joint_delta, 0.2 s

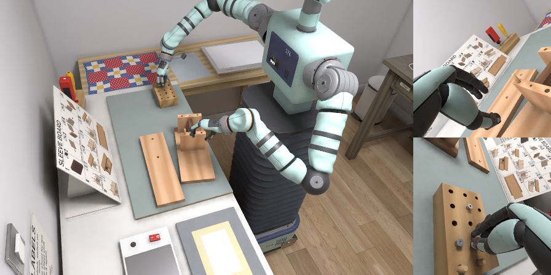R joints 33 84 -63 90 133 -34 -50, 417 -420 931, 0 0 -100, 71 70 0, 0, tips 13 35 105, 20 47 106, 6 46 105. L joints 22 40 -36 131 41 -73 58, 408 80 1042, 26 -25 -93, -83 44 -35, 36, tips 13 -15 105, 18 -64 106, 4 -64 105. Torso joints 372. Base. Camera 721 860 1867, -28 -65 -70, -93 35 5

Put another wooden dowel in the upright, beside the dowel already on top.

R503507500508499499507500t501508497i499496499m500497498 L500500500500500500500501t500501500i500500500m500499500 B500500500
